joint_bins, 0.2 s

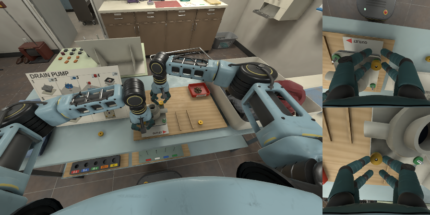R joints 86 23 -91 84 86 -86 -35, 505 -64 118, 0 0 -100, -11 99 0, 23, tips 18 -19 132, 19 20 132, -19 14 131, -19 -15 131. L joints 74 28 -83 116 78 -96 3, 363 36 118, 0 0 -100, -11 99 0, 17, tips 19 17 131, 19 -17 131, -19 -20 131, -19 20 132. Torso joints 712. Base. Head -9 54. Camera 126 -11 582, 57 -9 -82, -15 -99 0

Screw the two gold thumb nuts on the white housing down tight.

127 131 130 130 127 127 171 14 128 133 126 128 120 125 128 120 125 128 137 125 130 131 126 130 130 130 83 2 128 122 126 128 136 125 128 136 125 128 120 125 128 128 128 128 128 128
